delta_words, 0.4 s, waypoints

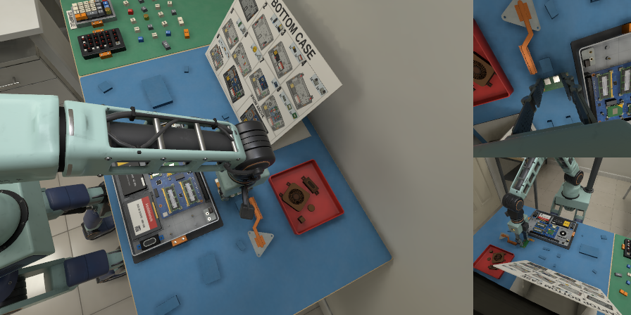R 49 612 149, 0 100 0, -93 0 -36, 44. Camera 632, 8 92 37, 100 -8 0

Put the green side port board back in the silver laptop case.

R down 3 tipaway 0 close 14
